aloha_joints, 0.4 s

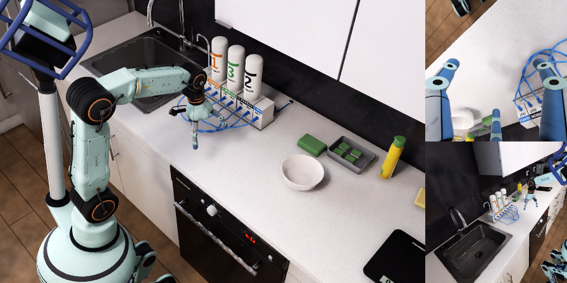R joints -5 -6 105 -3 62 -27, 407 28 1045, 15 -1 -99, 83 55 12, 141, tips 0 -79 148, 68 39 147, -68 39 147. Torso joints 160. Base. Camera -201 -886 2080, 41 58 -71, 81 -58 0
[-0.092, -0.105, 1.831, -0.051, 1.074, -0.469, 0.99, 0.000, -0.079, 0.148, 0.068, 0.039, 0.147, -0.068, 0.039, 0.147, 0.160, 0.000, 0.000, 0.000]

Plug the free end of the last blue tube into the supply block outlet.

[-0.144, -0.251, 1.976, -0.068, 1.086, -0.413, 1.00, 0.000, -0.082, 0.147, 0.071, 0.041, 0.147, -0.071, 0.041, 0.147, 0.160, 0.000, 0.000, 0.000]
